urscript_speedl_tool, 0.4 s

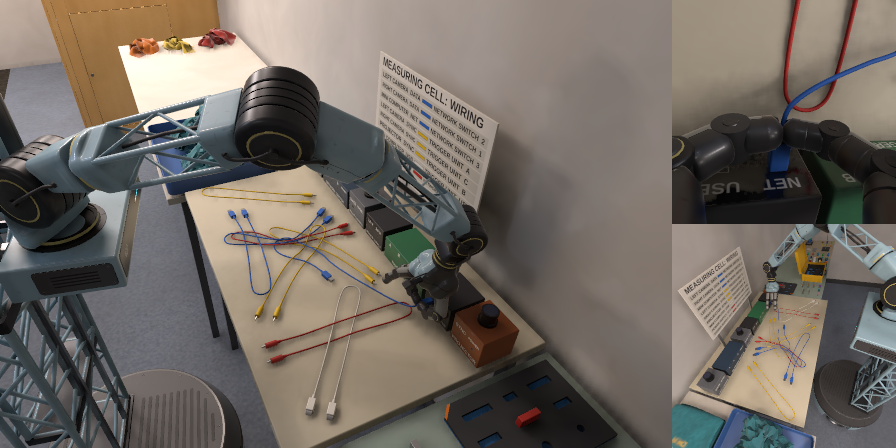R 210 867 788, -19 97 16, -48 -24 85, 0, tips 0 -13 158, 30 96 176, 0 8 160, -30 107 171. Base. Camera 909, 1 62 79, 100 -1 0

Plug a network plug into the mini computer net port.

speedl(in_tool([0.013, 0.003, -0.006, 0.00, 0.00, 0.00]), a=5)
rq_move(233)
set_thumb([0.000, -0.027, 0.008])
set_index([0.000, 0.050, -0.034])
set_middle([0.000, 0.038, 0.012])
set_ring([0.000, 0.032, -0.025])
set_base([0.001, 0.000, 0.002])
